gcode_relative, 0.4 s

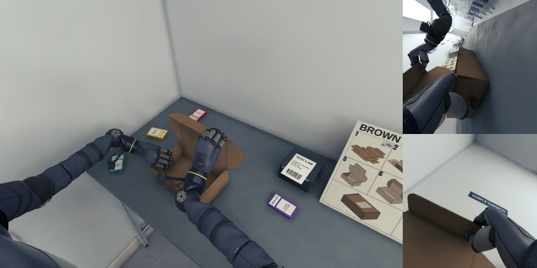R 620 7 1086, 97 6 -24, 24 -6 97, 0, tips 15 44 120, 16 56 124, 3 54 126, -14 54 123, -27 51 109. L 585 213 877, 53 -36 -77, 29 93 -23, 4, tips 14 -40 122, 22 -58 123, 5 -59 124, -12 -61 122, -28 -64 110. Base. Camera 112 -276 1655, 61 39 -69, 47 -88 -9

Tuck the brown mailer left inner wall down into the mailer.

T1 G91 G1 X-0.2 Y0.6 Z-1.1 A-0.1 B-1.0 C-0.3 S0.0
T1 M100 (thumb) 0.2 1.8 -1.7
T1 M100 (middle) -0.2 3.2 2.2
T1 M100 (ring) -0.5 1.9 1.7
T2 G91 G1 X0.0 Y0.0 Z0.0 A0.0 B0.0 C0.0 S0.0
